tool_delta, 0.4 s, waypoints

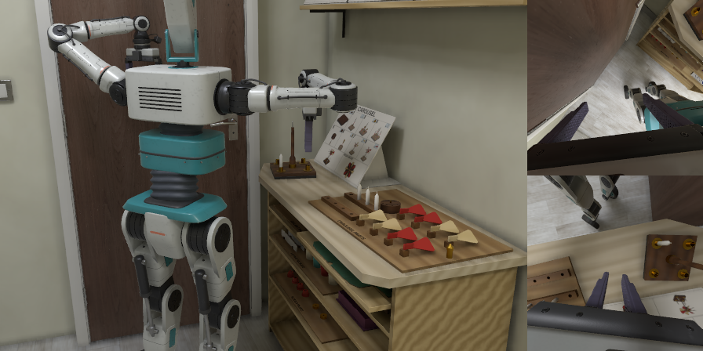R 162 484 1965, -1 100 1, 3 -1 100, 30. L -472 294 2156, 0 100 0, 89 0 -46, 128. Base. Camera 1492, 0 29 96, 100 1 0

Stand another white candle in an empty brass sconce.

R425405507501499558500 L500500500500500500500
